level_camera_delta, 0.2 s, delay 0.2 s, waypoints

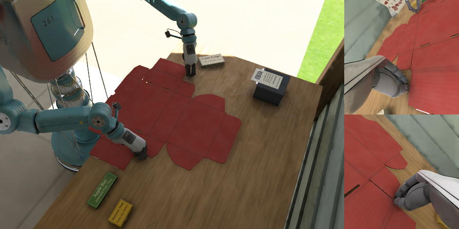R -128 894 464, 1 100 0, 90 -1 -44, 1, tips 15 40 124, 21 56 125, 4 56 125. L 70 894 874, 0 100 0, -24 0 97, 4, tips 15 -37 124, 21 -56 125, 4 -57 125. Base. Camera 1689, 0 81 58, 100 0 0

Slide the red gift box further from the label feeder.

R485502509500498501506t499495502i500501501m500500500 L484501510500502501501t501500500i501499500m500500500 B500500500
